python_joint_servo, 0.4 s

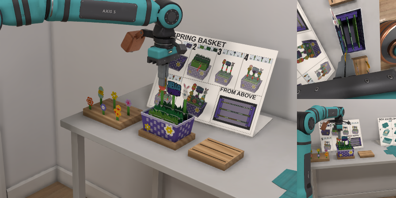R joints 50 5 92 0 82 -117, 478 -500 175, 0 0 -100, -92 39 0, 1. Camera -977 -875 735, 89 26 -38, 29 -96 3
arm.servo_j([0.876, 0.089, 1.613, 0.004, 1.434, -2.045])
arm.gripper.move(0.001)

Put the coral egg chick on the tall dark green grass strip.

arm.servo_j([0.875, 0.090, 1.612, 0.000, 1.433, -2.044])
arm.gripper.move(0.015)
